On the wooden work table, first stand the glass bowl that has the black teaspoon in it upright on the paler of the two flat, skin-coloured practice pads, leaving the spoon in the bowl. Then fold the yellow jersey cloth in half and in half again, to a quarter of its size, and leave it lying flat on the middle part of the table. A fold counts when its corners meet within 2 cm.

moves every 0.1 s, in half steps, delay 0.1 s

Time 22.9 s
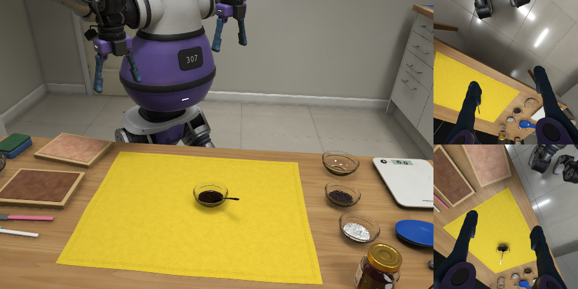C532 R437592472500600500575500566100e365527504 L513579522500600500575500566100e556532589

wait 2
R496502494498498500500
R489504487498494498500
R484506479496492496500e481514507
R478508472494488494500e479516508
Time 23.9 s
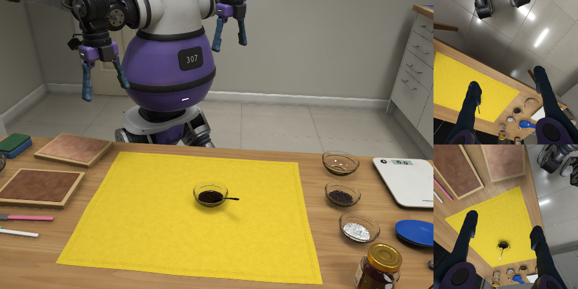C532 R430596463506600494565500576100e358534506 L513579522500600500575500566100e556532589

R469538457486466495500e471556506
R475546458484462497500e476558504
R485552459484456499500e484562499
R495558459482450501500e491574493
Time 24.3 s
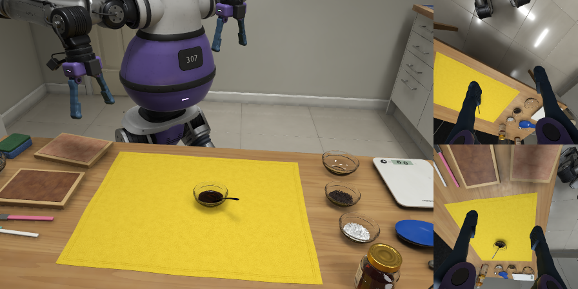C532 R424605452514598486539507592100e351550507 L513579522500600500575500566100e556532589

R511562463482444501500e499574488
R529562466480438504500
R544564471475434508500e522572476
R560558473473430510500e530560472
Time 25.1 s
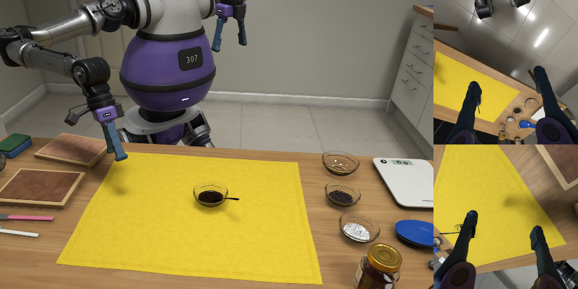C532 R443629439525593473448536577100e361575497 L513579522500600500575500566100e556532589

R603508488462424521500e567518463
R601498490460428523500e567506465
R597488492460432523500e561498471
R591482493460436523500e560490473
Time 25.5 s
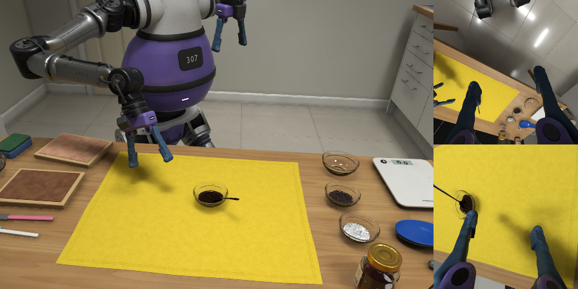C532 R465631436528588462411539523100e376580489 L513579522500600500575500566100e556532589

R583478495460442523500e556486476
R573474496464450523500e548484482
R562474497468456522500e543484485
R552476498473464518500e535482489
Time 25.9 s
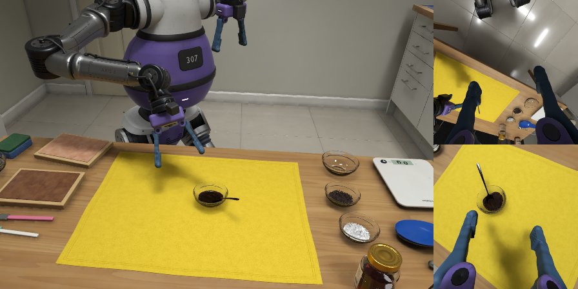C532 R486626435533580450407518467100e391576483 L513579522500600500575500566100e556532589

R540480497477472514500e531484490
R530484498481480511500e523490494
R518488499489486507500e512494497
R506494500496494502500e504492498
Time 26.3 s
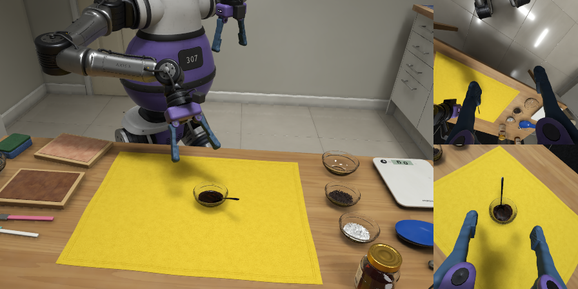C532 R494622435535575444414502449100e396574481 L513579522500600500575500566100e556532589

R502498500
R500500500500500500500
hold
hold
R503514492
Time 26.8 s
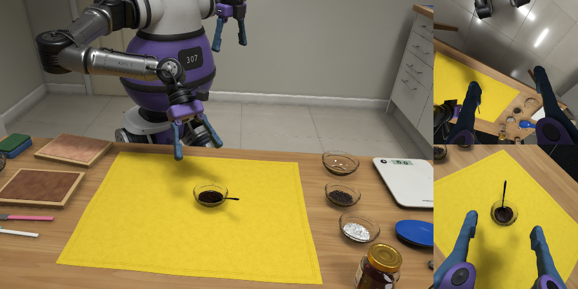C532 R495621435536574444416500446100e396573481 L513579522500600500575500566100e556532589

R507530485
R514548477
R516558471
R516560471
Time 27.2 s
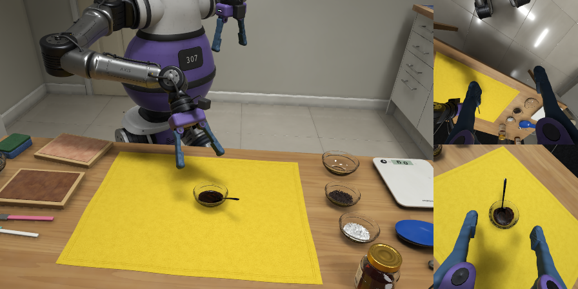C532 R496627432536575444416500446100e399575481 L513579522500600500575500566100e556532589

R516556471
R514548475
R512538479
R510528481
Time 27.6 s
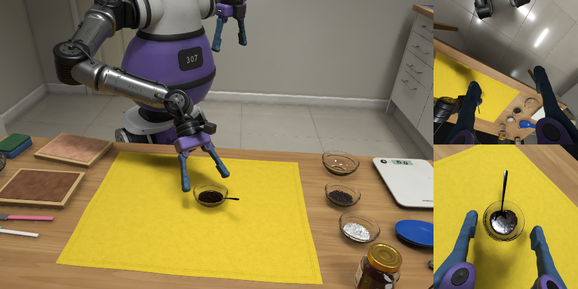C532 R500641425536575444416500446100e407581481 L513579522500600500575500566100e556532589

R509522483
R509518489
R507512492
R502506496
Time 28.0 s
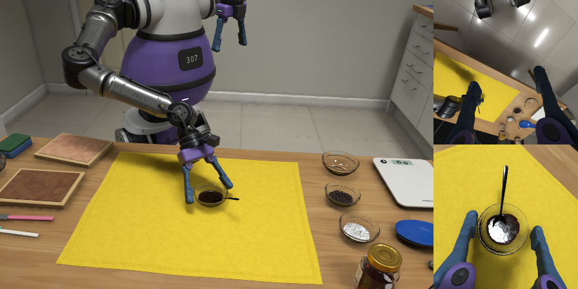C532 R502645422536575444416500446100e410583482 L513579522500600500575500566100e556532589

hold
hold
hold
R498500500500502500483
hold
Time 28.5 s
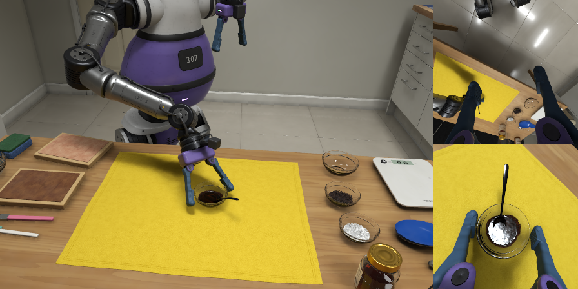C532 R502646421536574444416500446100e411584482 L513579522500600500575500566100e556532589

R500500500
hold
hold
hold
R492488503500502500500 L504504496498494500500
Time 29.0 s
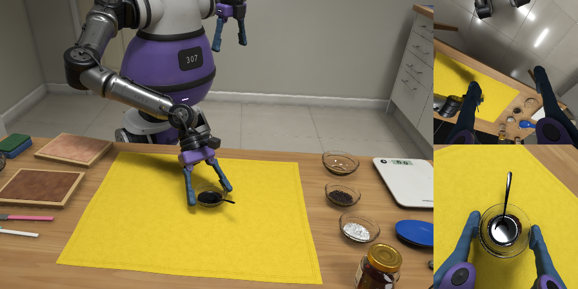C532 R502646421536574444415500447091e411584482 L513579522500600500575500566100e556532589

R483474509500506500500 L511508491496486502500
R475458514500512500500 L517512485494478504500
R465448517500516500500 L522516482492474503500
R454448522500520500500 L524518480492472503500
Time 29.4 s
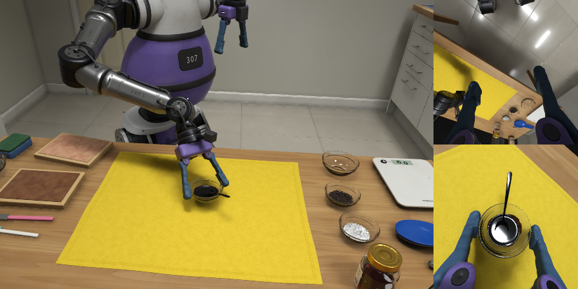C532 R499641423533574442413500451091e407581482 L515581520499600497568503573100e558533590

R446454526500524500500 L524518480492470503500
R441466529500528500500 L524516482492470505500
R439478529500532500500 L524516482492470505500
R439490529500532502500 L524518480492470503500
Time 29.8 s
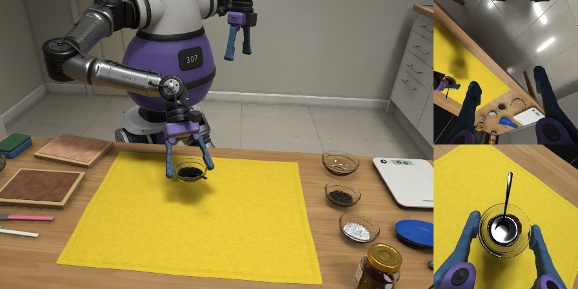C532 R486630430520574436405500470091e396577482 L521585515497599490547511588100e561535592

R439498529500532502500 L524518480492472503500
R439500529500532500500 L524516480492472505500
R441500531500532500500 L524516480492470505500
R441500529502532500500 L524518480491470507500
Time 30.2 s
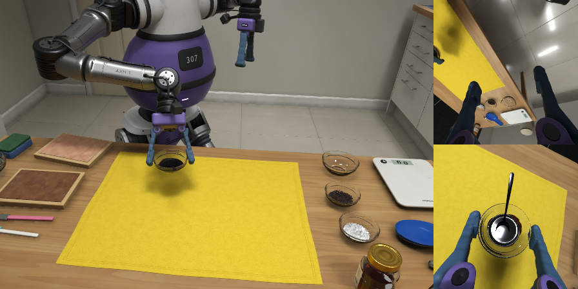C532 R474629435506574433400500491091e392577483 L526588511497599484529517594100e563537592

R441500529502532500500e480494504 L524518482491472507500
R439500531500532502500e480492504 L524516482491472509500
R439500531500532502500 L522516480491472509500
R441500531500532500500 L524516480491472507500
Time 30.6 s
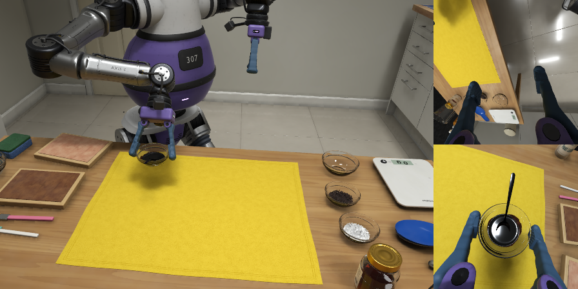C532 R459629443488574434402500518091e386576484 L532593507495597476503525597100e566540594

R441502531500532500500 L524518480493472508500
R439500531502532502500 L524518480493472509500
R441500529502532500500 L524516480491472509500
R443500530500532500500 L524516482491472509500
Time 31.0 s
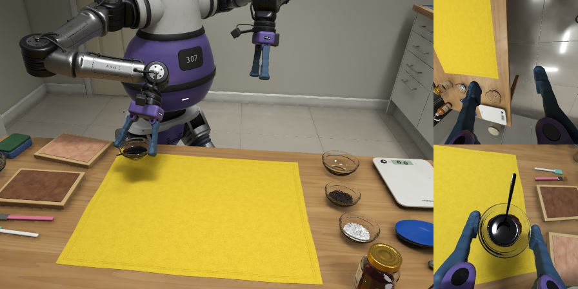C532 R446629450473574439409500541091e381576486 L537597502495595469480529593100e567543595

R441500531500530502500 L522516482493472511500
R441498531500530502500 L524516480493474513500e506510502
R441500531500532500500 L524516480493474513500
R441500531500532500500 L524518480493474513500
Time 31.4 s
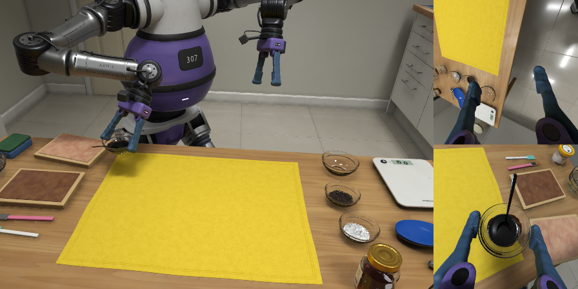C532 R433629457459574447421500561091e375576488 L542600498493592463458531585100e569546595

R443498534502532500500 L524518480493474513500
R443498534502532500500 L524516480493472511500
R441500531500530500500 L524516480493472511500
R443500532500530500500e469484516 L522516482493474513500
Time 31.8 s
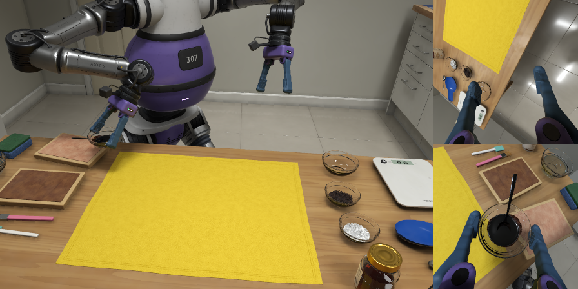C532 R421629463449574457436500577091e370575491 L547604494493590457440530574100e570549595

R443498532500532502500e471476514 L524516482493474513500
R443498534502532502500e471476516 L524518480493474515500
R443500534502532500500e468478520 L524518480493476517500
R443500532500532500500e464482523 L524516480493476517500
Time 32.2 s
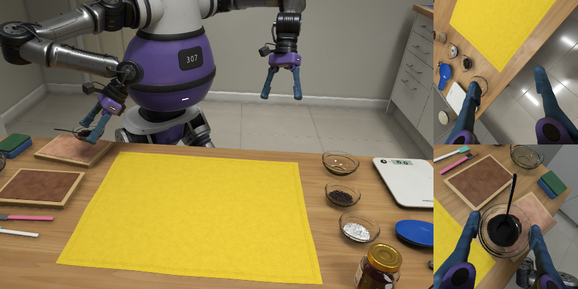C532 R408629470440574470456500590091e364570494 L552608489492587451423526559100e570553595

R443502532500530500500e466486525 L524516482493474517500
R447512532500528500500 L522516482493474517500
R454522528500526500500 L524516480493476517500
R471534518502516502500 L524516480493476517500
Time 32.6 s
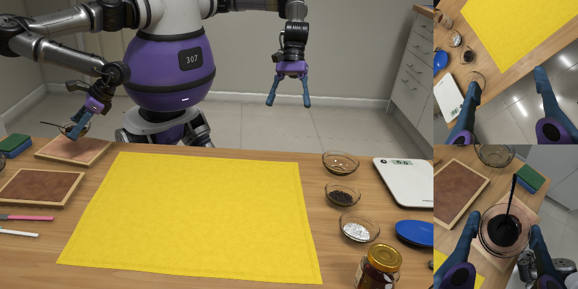C532 R396630477435574485478501598091e356567500 L557611485490583445411517541100e571558595

R490538505502506500500 L524516482495476516500
R498532500500502500500 L519512483495482512500
R500524500 L511510489495488510500
L506506494498492506500
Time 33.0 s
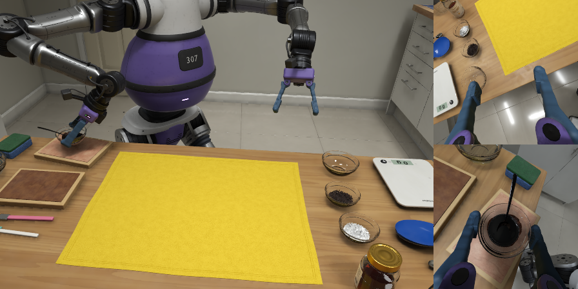C532 R392638479433574491486500599091e355568501 L562615481490579440404508525100e570562594

hold
R500500500
R500500500
R500500500
R500504500
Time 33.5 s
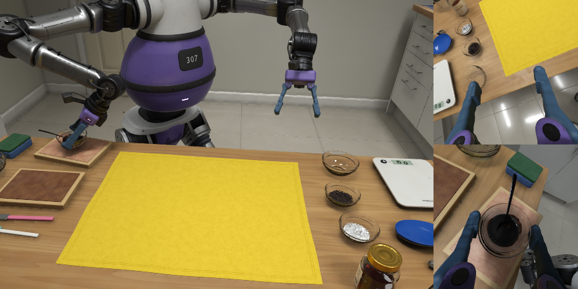C532 R392639479434574490486500599091e356568500 L563615480491578438402505522100e570563594

R500508500
R500510500
R500508500
R500508500
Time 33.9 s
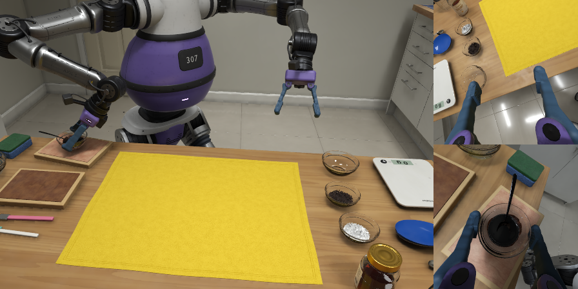C532 R392641479433574490486500599091e356569500 L563615480491578438403505522100e570563594

R500508500
R500500500
hold
hold
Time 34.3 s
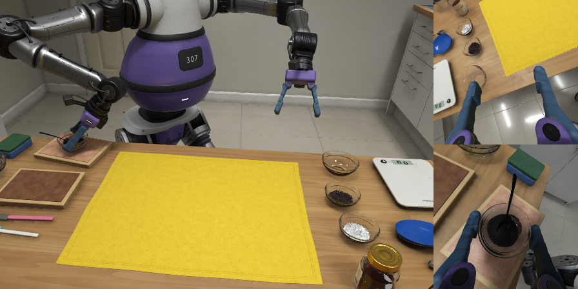C532 R392641479433574490486500599091e356569500 L563615480491578438403505522100e570563594

hold
hold
hold
R500500500500500500510
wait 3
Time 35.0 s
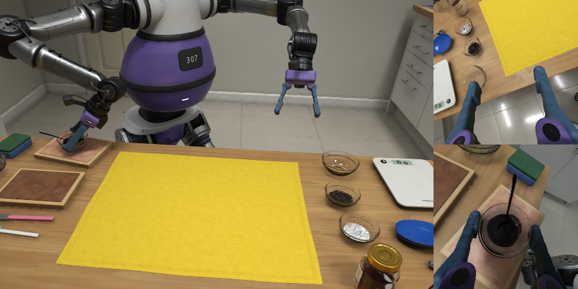C532 R392641479434574490486500599096e356569500 L563615480491578438403505522100e570563594

hold
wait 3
R500496500
R504480500
R506466500 L502502498500498502500
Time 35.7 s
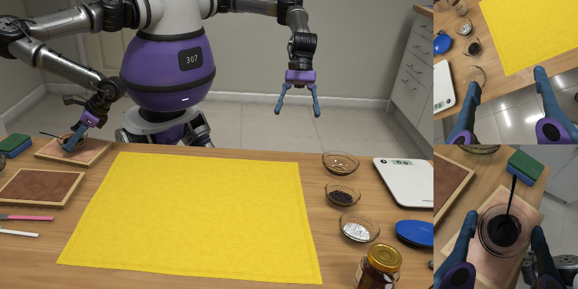C532 R392639479434574490486500599100e356568500 L563615480491578438403505522100e570563594

R506470500
R504482500
R502486500
R504486500
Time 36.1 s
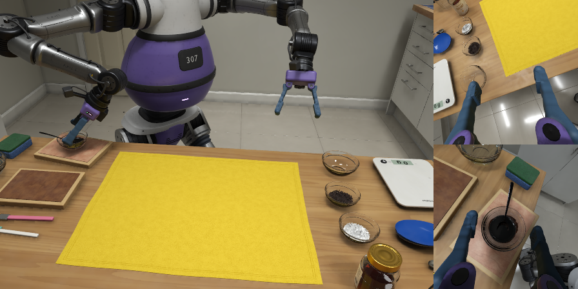C532 R393635479434574490486500599100e356568500 L563616480490578438402504521100e570563594

R504486500
R504486500
R504486500 L502500500500498500500
R504486500
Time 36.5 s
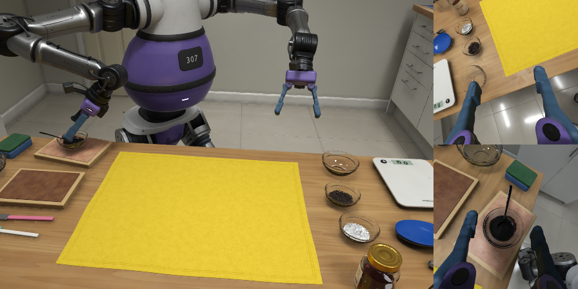C532 R394631480434574490486500599100e355567501 L563616480491578438402504521100e570563594

R504484500500500498500
R504484500e498492500 L500502498500500502500
R504486500e500492498
R520474498501502490500 L500502498498498502500
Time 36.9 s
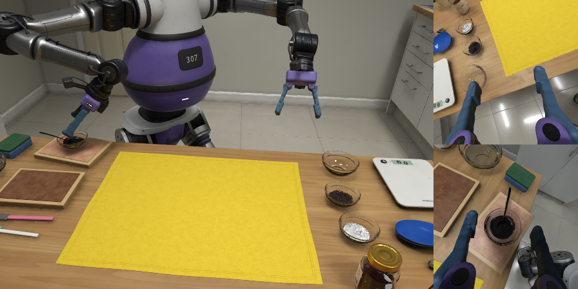C532 R395628480434575490486500599100e355566501 L563616480490578438402504520100e570563593

R550452496500506474500e498492500 L502502498
R575446492499512458500e500490498 L504502498500496502500
R589460489500514448500 L504504498500496504500
R595478487503514442500 L502504498500496504500
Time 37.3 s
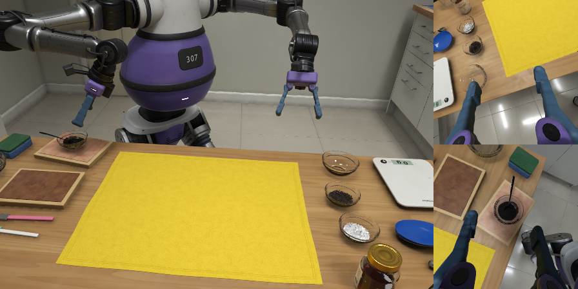C532 R407618478454588494492503600100e355564501 L564616479491577437402502518100e570563594

R599490486503516440500e498496500 L502502498
R587496487504516448500e496498502 L502502496498498502500
R567500491503512460500 L502502498498498502500
R543502493502506474500e494500504 L502500498500498502500
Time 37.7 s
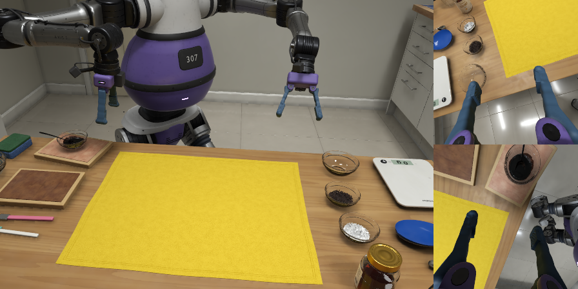C532 R427616476492600499504501600100e355563500 L564617479490577436401500516100e570564593

R516502497501502488500e496500504
Re496500502 L500500500
Re498500502
R500500500e498500500
hold
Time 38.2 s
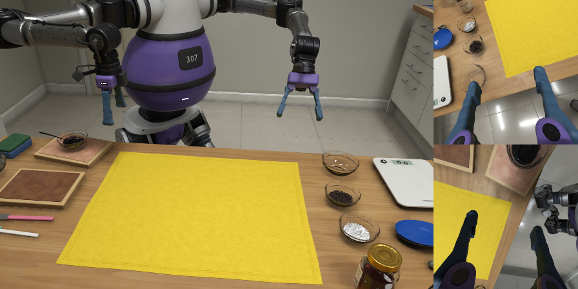C532 R431616475500600500506500600100e355563501 L565617479490577436401500515100e570565593

hold
R500504500 L500504500
R500516500e500516500 L500516500e500516500
R500532500e500534500 L500532500e500532500
R500546500e500542500 L500546500e500544500
R500550500e500540502 L500548500e500546500
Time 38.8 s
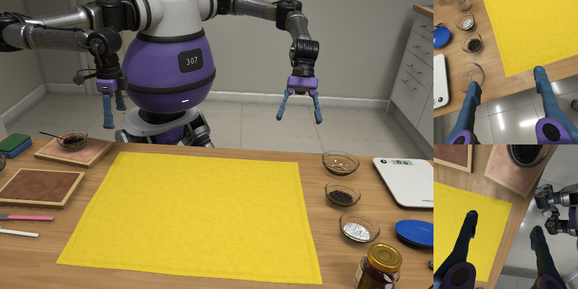C532 R431622475500600500506500600100e355569501 L565622479490577437401500515100e570571593

R500546500e498538502 L500546500e500542500
R500538500e498538502 L500538500e500538500
R500536500e500538500 L500536500e500538500
R500536500e500538500 L500536500e500536500
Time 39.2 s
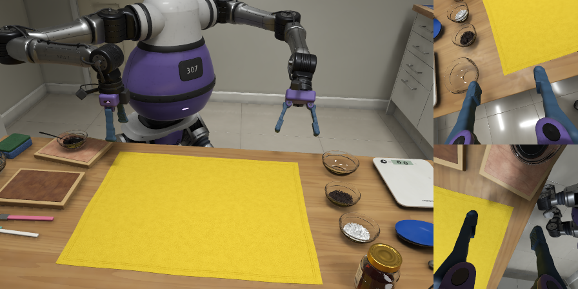C532 R431631475500600500506500600100e355576501 L565631479490577436401500515100e570578593

R500532500e500538500 L500532500e500534500
R500518500e500532500 L500520500e500526500
L500506500
R500500500
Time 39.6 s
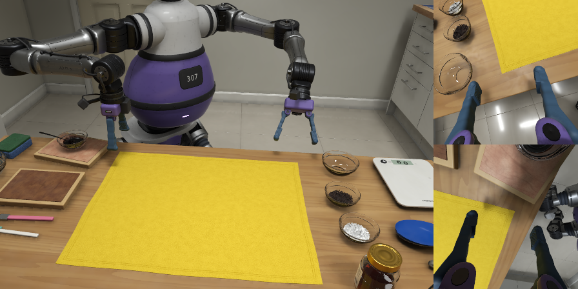C532 R431637475500600500506500600100e355584501 L565638479490577437401500515100e570585593

hold
hold
hold
R500512500500500500460 L497510486500500500460
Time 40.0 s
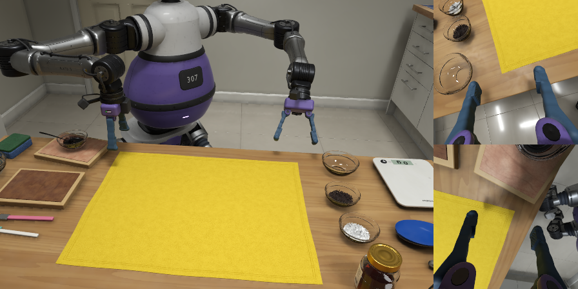C532 R431637475500600500506500600100e355584501 L565638479490577436401500515100e570585593

R500524500500500500460 L493520467500500500460
R500540500500502500460 L490532455500500500460
R500548502500502498460 L490536455500500498460
R500544502500500498471 L492534471500500498470
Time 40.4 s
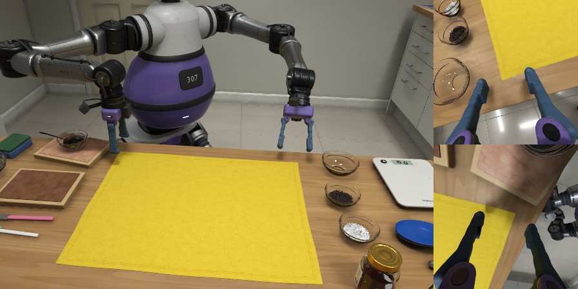C532 R431642475500600500507500600065e355585501 L563641473490577437401500515060e563589587

R500532500 L497528488
R500520500 L502522498
R500514500 L500516500
R500508500
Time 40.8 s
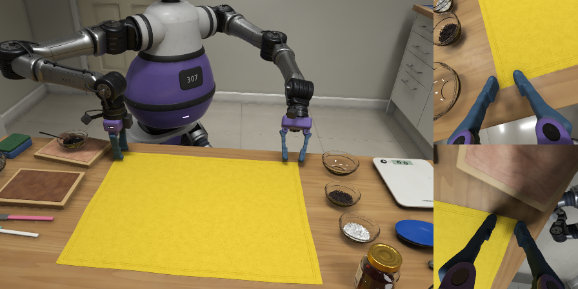C532 R431650476501600500507500600036e355585501 L563648469490577437401500515030e556594582

hold
hold
R500506500500500500464 L500504500500500500470
L500508498
